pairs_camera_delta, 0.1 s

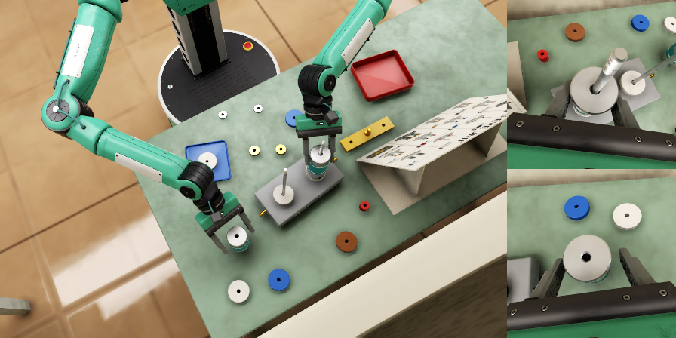R -44 183 1088, 45 75 49, -78 60 -19, 78. L 173 -28 1086, 10 89 45, -99 11 1, 52. Base. Camera 1155, -5 -36 -93

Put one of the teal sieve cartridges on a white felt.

R: position x=+0 y=+0 z=+0 | L: position x=+1 y=+2 z=+5 rotation rx=-0.1 ry=+0.0 rz=-0.1 grip=-10 | base forward=+0 left=+0 turn_left=+0.0
